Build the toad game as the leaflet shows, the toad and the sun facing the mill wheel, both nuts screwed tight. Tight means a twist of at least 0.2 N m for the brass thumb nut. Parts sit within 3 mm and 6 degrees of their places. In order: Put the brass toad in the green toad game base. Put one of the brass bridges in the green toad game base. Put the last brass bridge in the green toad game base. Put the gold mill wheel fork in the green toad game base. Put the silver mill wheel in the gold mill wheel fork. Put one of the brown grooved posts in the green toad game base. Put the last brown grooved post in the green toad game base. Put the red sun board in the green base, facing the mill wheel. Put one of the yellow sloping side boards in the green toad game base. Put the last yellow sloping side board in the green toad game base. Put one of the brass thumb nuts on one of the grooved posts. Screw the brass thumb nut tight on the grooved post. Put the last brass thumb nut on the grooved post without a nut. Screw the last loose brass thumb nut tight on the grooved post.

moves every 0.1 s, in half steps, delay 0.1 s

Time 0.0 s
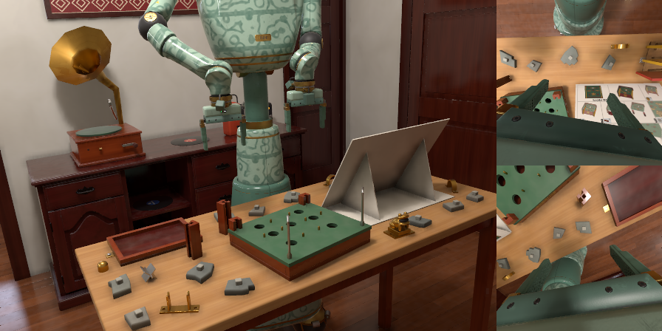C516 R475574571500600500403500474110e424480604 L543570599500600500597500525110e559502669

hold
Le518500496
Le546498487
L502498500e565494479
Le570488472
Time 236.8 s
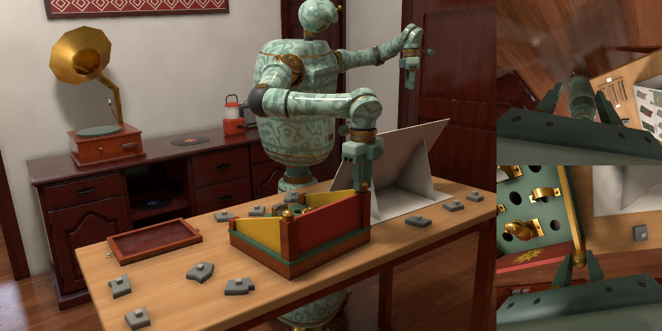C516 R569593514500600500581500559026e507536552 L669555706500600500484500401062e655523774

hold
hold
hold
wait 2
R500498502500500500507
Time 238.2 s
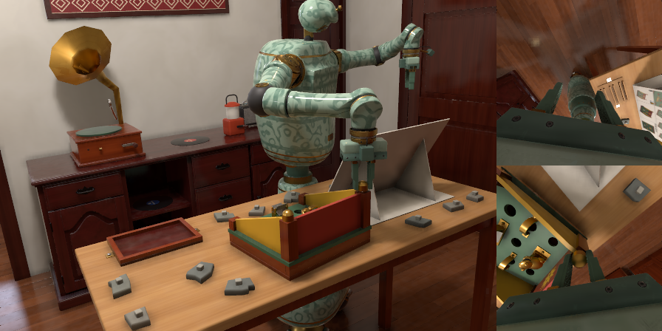C516 R569593514500600500598500479026e508536552 L669555706500600500484500401062e655523774

R498498500500606502500
R498498500500608500500
R498498500498610500500
R498498502498608502500
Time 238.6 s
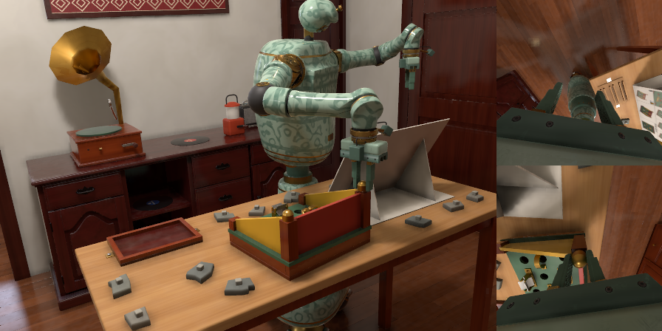C516 R569593514500600500555500417027e508535552 L670555706500600500484500401062e655523774

R497498503500608502500
R497498503500608500500
R497498503500608500500
R497498503500608500500
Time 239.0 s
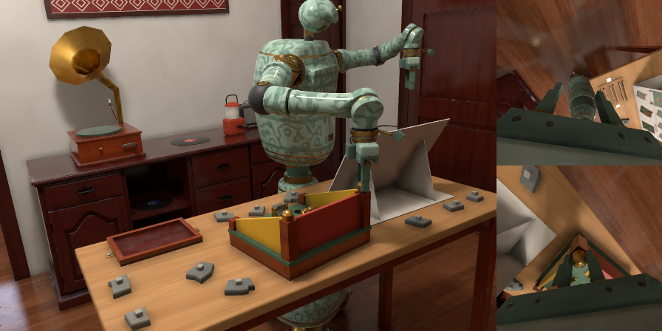C516 R569593514500600500479500402027e508534552 L670555706500600500484500401062e655523774

R497498505500608500500
R497498505500608500500
R497498505500608500500
R499498504500608500500
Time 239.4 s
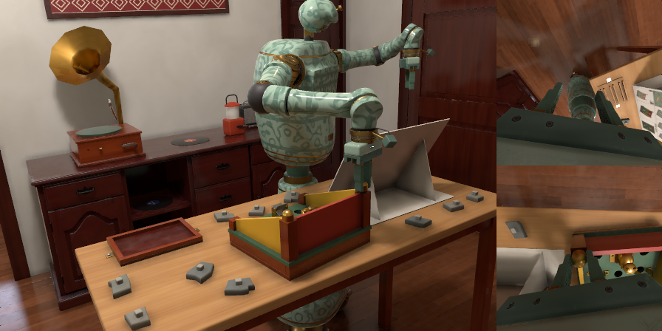C516 R569593514500600500416500445026e507534552 L669555706500600500484500401062e655523774

R499498504500606500500
R498496502500606500500
R498496502500608500500
R498496502500608500500
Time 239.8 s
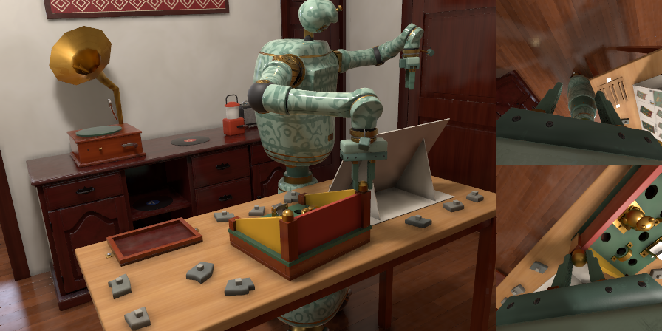C516 R569594514500600500402500520026e508533552 L670555706500600500484500401062e655523774

R498496502500608500500
R498496502500596500500
R498496502500556500500
hold
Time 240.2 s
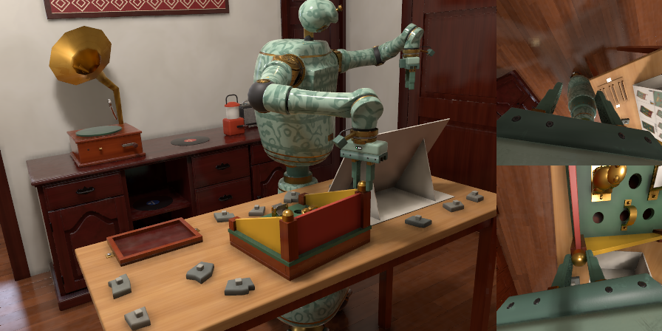C516 R569594514500600501441499580026e508533552 L670555706500600500484500401062e655523774

hold
R498498502500500500500
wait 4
R498498500500500500500
hold
hold
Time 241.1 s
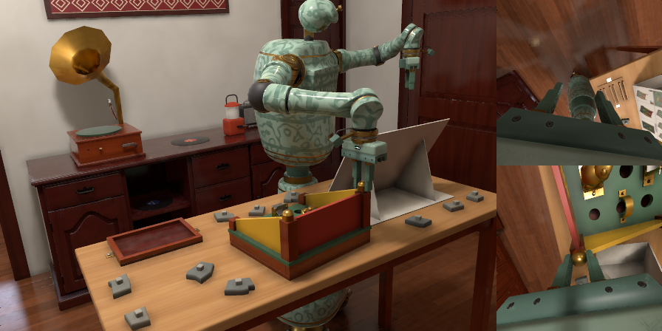C516 R569594514500600501442500582026e508533552 L670555706500600500484500401062e655523774

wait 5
R498498500500500500514
R498498500500500500509
R500500502500488500500
R500500502500448500500
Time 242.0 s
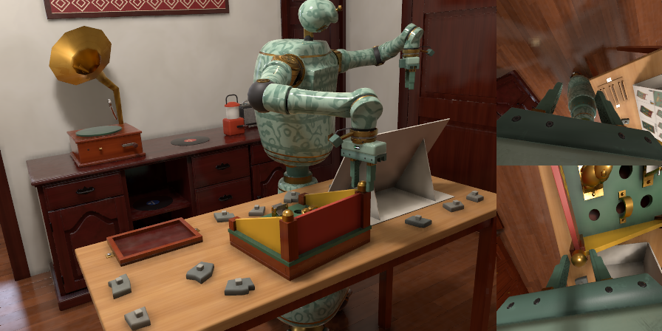C516 R569593514500600501442500581035e508533552 L669555706500600500484500401062e655523774

R500498502500408500500
R498498502500390500500
R498498502500384500500
R500498500500386500500
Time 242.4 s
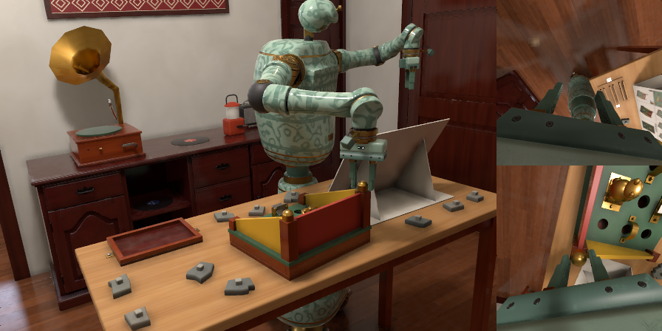C516 R569593514500600500402500519035e508534552 L669555706500600500484500401062e655523774

R500500500502386500500
R500500500502386500500
R498500500500386500500
R498498500500384500500
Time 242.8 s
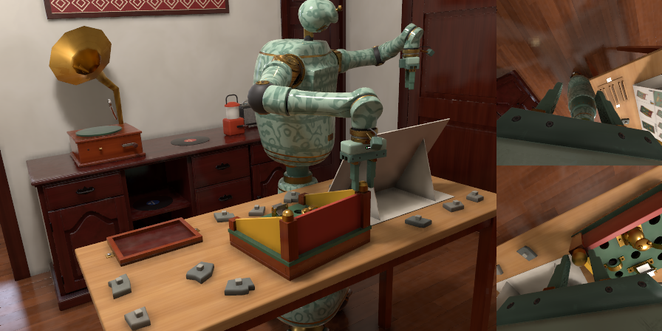C516 R569593514500600500420500440035e508535552 L669555706500600500484500401062e655523774

R498498500500386500500
R500500500500386500500
R500500500500386500500
R500500500500386500500
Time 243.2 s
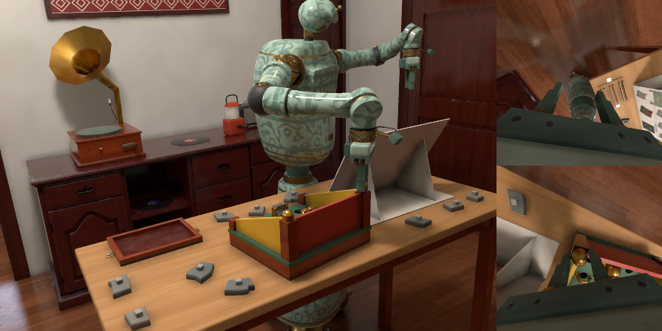C516 R569593514500600500491500400035e508536552 L669555706500600500484500401062e655523774

R500498500500386500500
R498500500500386500500
R498500500500384500500
R500500502500384500500
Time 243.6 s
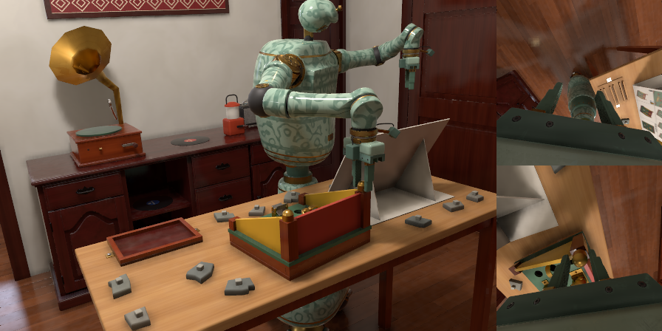C516 R569593514500600500559500419035e508537552 L669555706500600500484500401062e655523774

R500498502502384500500
R500498500502386500500e500498500
R498500500500386500500
R498498500500386500500
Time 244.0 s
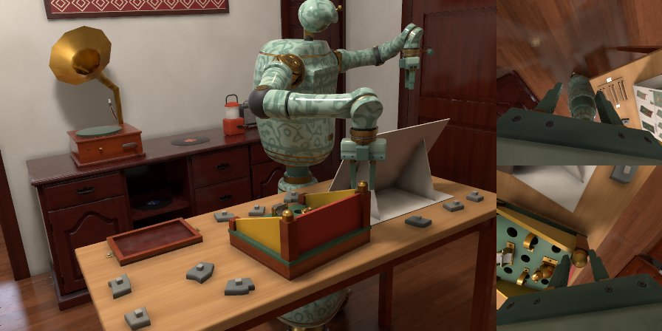C516 R569593514500600501600500490035e508537552 L669555706500600500484500401062e655523774

R498500500500386500500
R500500500500386498500
R500500500500386500500
R500498500500386500500
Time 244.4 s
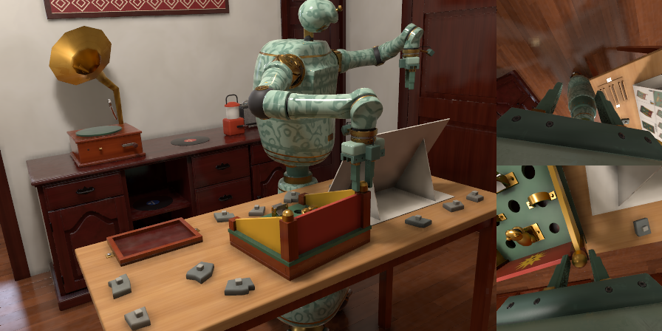C516 R569593514500600500575500567035e508538553 L669555706500600500484500401062e655523774

R500498500502396500500
R498498500502436500500
hold
hold
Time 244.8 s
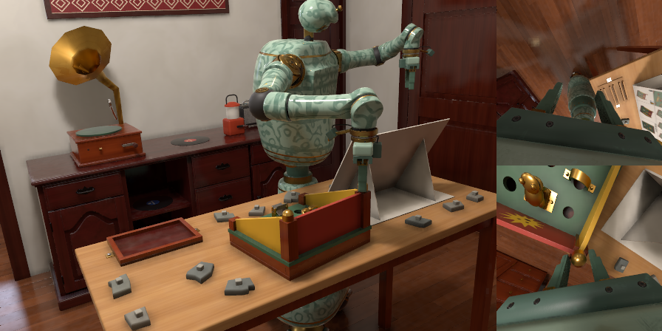C516 R569593514500600501524499597035e508539553 L669555706500600500484500401062e655523774

R500500502500500500488
hold
R500500502
hold
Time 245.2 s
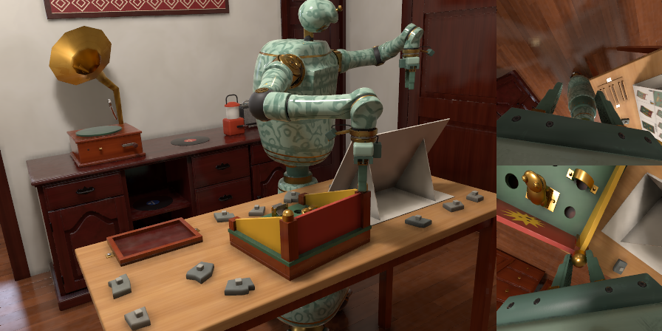C516 R569593514500600500524500597026e508539553 L669555706500600500484500401062e655523774

R500500502500512500500
R500500502500552500500
R500500502500590500500
R500500502498610500500
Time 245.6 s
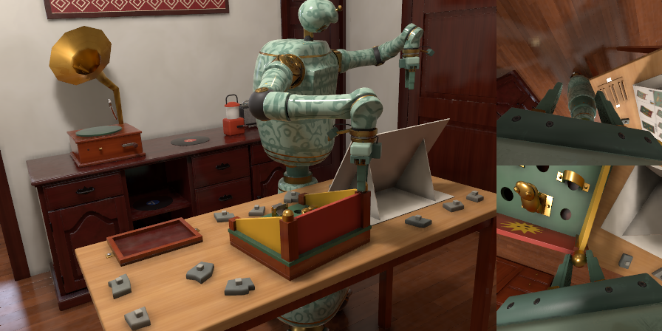C516 R569593514500600501555500584026e508539553 L669555706500600500484500401062e655523774

R500500502498616500500
R500500500498616500500
R500500500500614500500
R500500500500614500500
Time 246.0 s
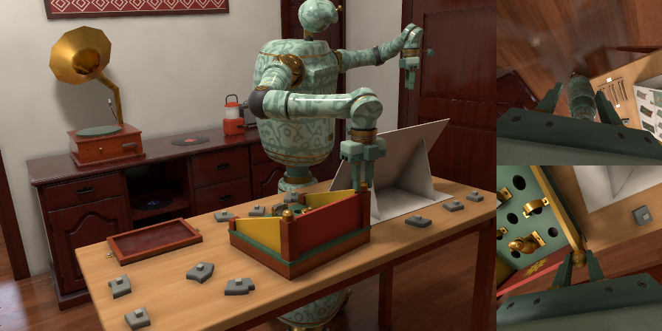C516 R569593514500600500599500515026e508538552 L669555706500600500484500401062e655523774

R500500500500612500500
R498500500498614500500
R498498500498614502500
R498498500500616500500
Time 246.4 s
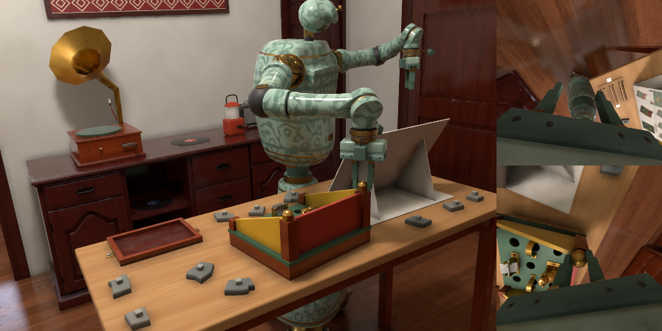C516 R569593514500600500578500437026e508537552 L670555706500600500484500401062e655523774

R498498500500614500500
R498498500500614500500
R498498500500616500500
R497498503500616500500
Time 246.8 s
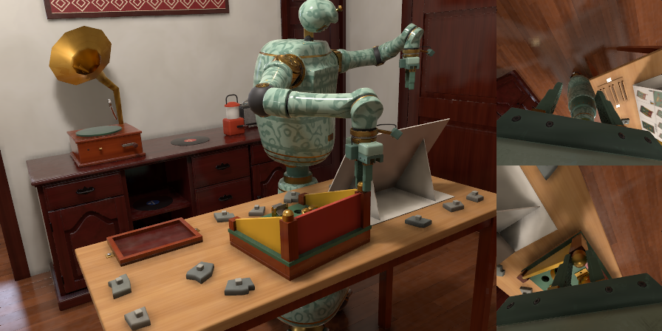C516 R569593514500600500495500400026e508536552 L670555706500600500484500401062e655523774

R497498503500614500500
R497498503500614502500
R497498503500614502500
R497498503500614500500
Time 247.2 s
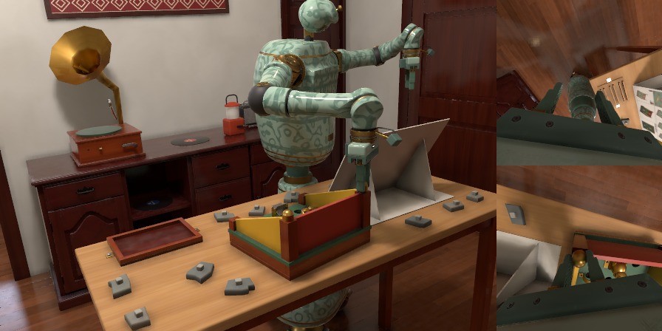C516 R569593514500600500423500436026e508535552 L670555706500600500484500401062e655523774

R497498505500614500500
R499498504500614500500
R499498504500614500500
R499498504500614500500
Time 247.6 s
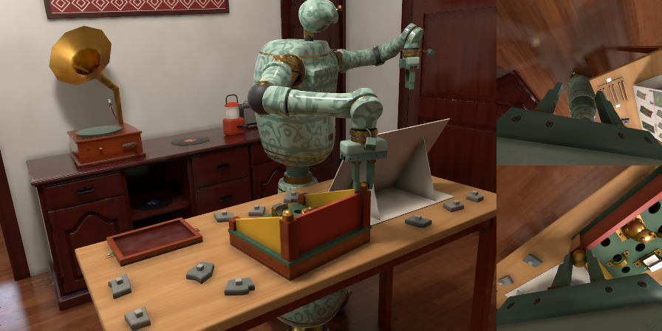C516 R569593514500600500401500514026e508534552 L669555706500600500484500401062e655523774

R499498504500614500500
R499498504500616500500
R499498504500604500500
R501498504500564500500
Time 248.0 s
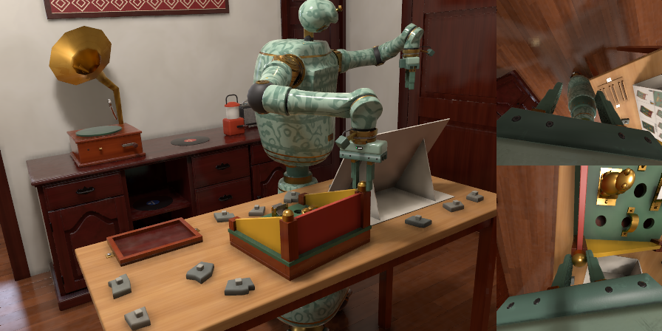C516 R569594514500600500434500575026e507534552 L669555706500600500484500401062e655523774

hold
hold
R501498504500500500515
R501498504500500500509
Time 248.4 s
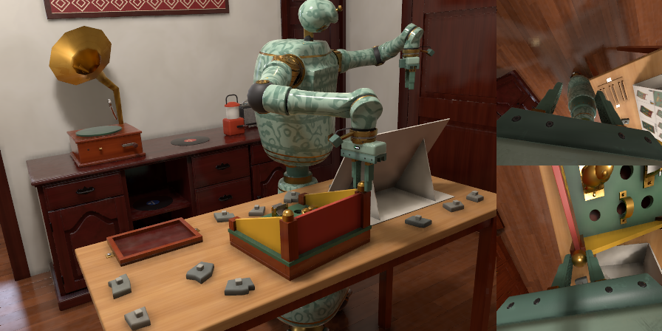C516 R569594514500600500442500582041e508534552 L669555706500600500484500401062e655523774

hold
hold
hold
R500498500500470500500
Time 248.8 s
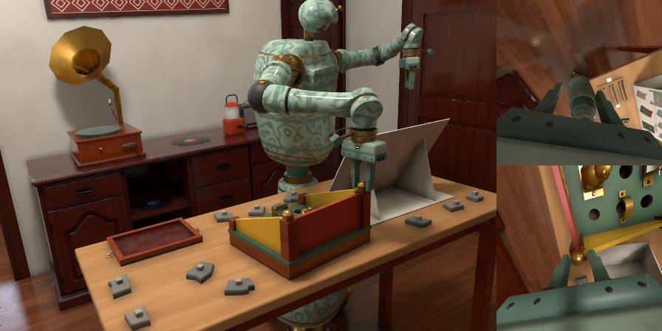C516 R569593514500600500442500581035e508534552 L669555706500600500484500401062e655523774

R500498500502426500500
R498500500502396500500
R498500500500386500500
R498498500500384500500e498496500
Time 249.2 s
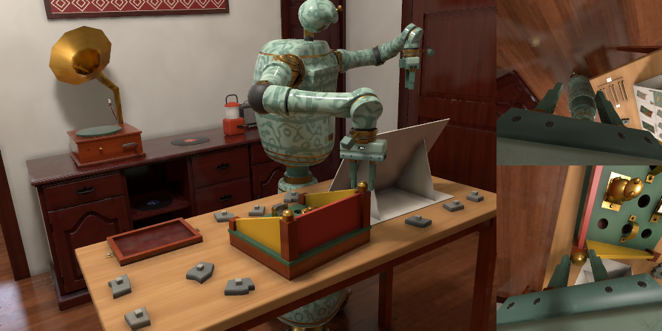C516 R569593514500600500404500529035e508534552 L669555706500600500484500401062e655523774

R500498500500386500500
R500498500500386500500
R500500500500386500500
R500500500500386500500
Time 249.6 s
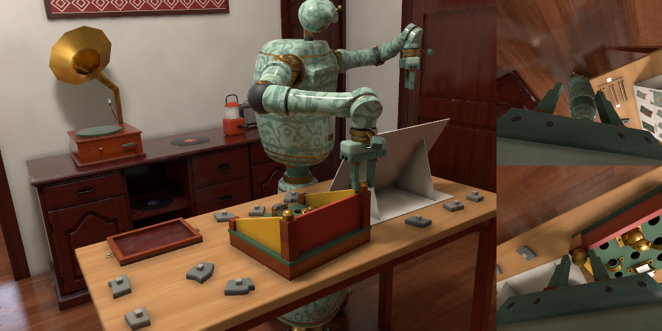C516 R569593514500600500414500449035e507534552 L669555706500600500484500401062e655523774

R498500500502386500500
R498500502500386500500
R500500500500386500500
R500498500500384500500
